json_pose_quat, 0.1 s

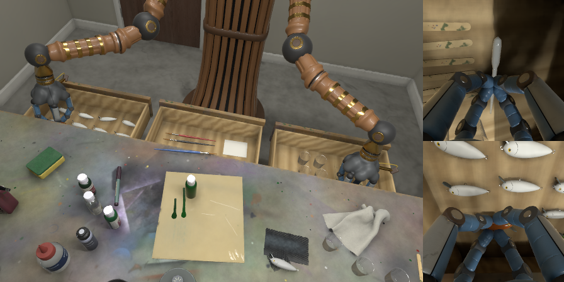R 778 -603 69, 22 1 -97, 69 70 17, 13, tips 0 -16 174, 17 -6 175, -4 17 175, -17 4 175. L 792 586 22, 26 0 -97, 69 70 18, 2, tips 0 11 176, 11 0 176, 1 -11 176, -10 1 176. Camera 1433 115 985, -61 -7 -79, -20 98 6
{"right": {"position": [0.778, -0.603, 0.069], "rotation": [0.102, 0.384, 0.916, 0.048], "gripper": 0.013, "thumb": [0.000, -0.016, 0.174], "index": [0.017, -0.006, 0.175], "middle": [-0.004, 0.017, 0.175], "ring": [-0.017, 0.004, 0.175]}, "left": {"position": [0.792, 0.586, 0.022], "rotation": [0.120, 0.386, 0.913, 0.049], "gripper": 0.002, "thumb": [0.000, 0.011, 0.176], "index": [0.011, 0.000, 0.176], "middle": [0.001, -0.011, 0.176], "ring": [-0.010, 0.001, 0.176]}}

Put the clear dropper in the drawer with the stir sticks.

{"right": {"position": [0.785, -0.604, 0.042], "rotation": [0.106, 0.384, 0.916, 0.047], "gripper": 0.000, "thumb": [0.000, -0.007, 0.169], "index": [-0.001, 0.000, 0.163], "middle": [0.000, -0.002, 0.163], "ring": [0.001, 0.000, 0.163]}, "left": {"rotation": [0.120, 0.386, 0.913, 0.050], "gripper": 0.000, "thumb": [0.000, -0.003, 0.167], "index": [-0.011, 0.000, 0.161], "middle": [0.000, 0.011, 0.161], "ring": [0.011, 0.000, 0.161]}}
